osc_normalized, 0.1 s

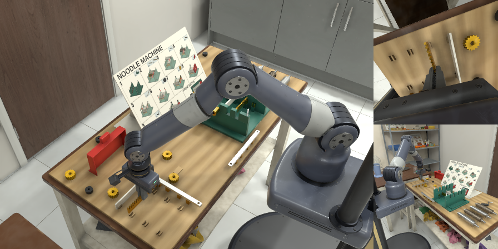R 512 323 808, 0 0 -100, 99 -11 0, 4. Base. Camera 46 876 1791, 35 -63 -69, -87 -50 1

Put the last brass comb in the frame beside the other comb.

[-0.012, -0.031, 0.078, -0.001, 0.001, -0.079, 1.00, 0.000, 0.000, 0.000]
